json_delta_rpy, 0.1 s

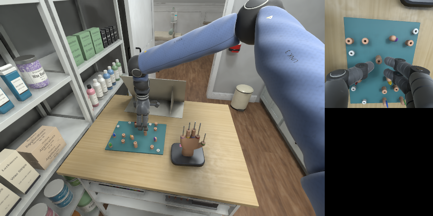R 760 78 968, -6 1 -100, -99 14 6, 22, tips 0 -23 177, 15 21 178, -15 22 178. Camera 144 -5 1570, 79 -2 -62, -3 -100 0

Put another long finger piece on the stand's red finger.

{"arm": {"position": {"x": 1.0, "y": -1.0, "z": -9.7}}}
